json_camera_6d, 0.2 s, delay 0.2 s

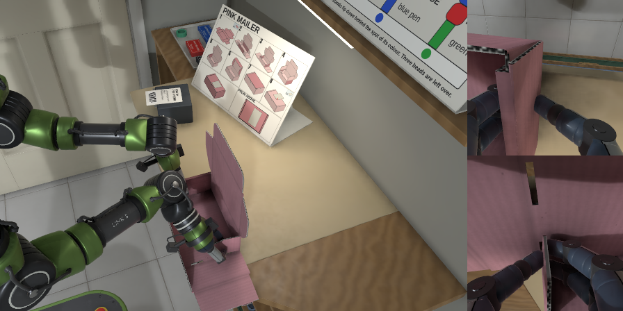R -29 230 1099, 43 48 76, -36 -68 64, 0, tips 0 -8 144, 12 7 145, -12 5 145. L -151 89 1238, 18 78 60, -32 -53 78, 3, tips 0 -4 142, 12 -24 144, -12 -24 144. Base. Camera 961, 1 -71 -70
{"right": {"position": [-0.029, 0.230, 1.099], "rotation": [-0.828, 0.549, 0.117, -0.362, -0.682, 0.636], "gripper": 0.000, "thumb": [0.000, -0.008, 0.144], "index": [0.012, 0.007, 0.145], "middle": [-0.012, 0.005, 0.145]}, "left": {"position": [-0.151, 0.089, 1.238], "rotation": [-0.928, 0.339, -0.153, -0.323, -0.530, 0.784], "gripper": 0.003, "thumb": [0.000, -0.004, 0.142], "index": [0.012, -0.024, 0.144], "middle": [-0.012, -0.024, 0.144]}, "base": [0.000, 0.000, 0.000]}

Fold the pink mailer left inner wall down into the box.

{"right": {"position": [-0.031, 0.234, 1.102], "rotation": [-0.832, 0.545, 0.103, -0.367, -0.681, 0.634], "gripper": 0.000, "thumb": [0.000, -0.010, 0.144], "index": [0.012, 0.009, 0.146], "middle": [-0.012, 0.007, 0.145]}, "left": {"position": [-0.149, 0.098, 1.241], "rotation": [-0.929, 0.337, -0.155, -0.324, -0.534, 0.781], "gripper": 0.006, "thumb": [0.000, -0.002, 0.141], "index": [0.012, -0.026, 0.144], "middle": [-0.012, -0.026, 0.145]}, "base": [0.000, 0.000, 0.000]}
